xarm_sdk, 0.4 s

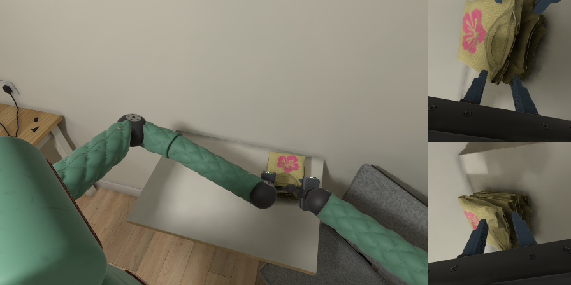R 732 -314 93, 67 29 -69, -68 -14 -72, 42. L 710 -200 91, 73 1 -69, -68 -14 -72, 42. Base. Camera 47 -284 1017, 62 29 -73, 38 -92 -4
right.set_servo_cartesian([731.8, -314.2, 92.7, -133.9, 5.9, -72.3])
right.set_gripper_position(325)
left.set_servo_cartesian([709.7, -200.1, 90.9, -133.5, -5.5, -83.8])
left.set_gripper_position(326)
base.move(0.0, 0.0, 0.0)

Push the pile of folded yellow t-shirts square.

right.set_servo_cartesian([728.9, -315.0, 93.0, -133.9, 6.0, -72.3])
left.set_servo_cartesian([706.8, -200.8, 91.3, -133.5, -5.5, -83.8])
base.move(0.0, -0.1, 0.0)
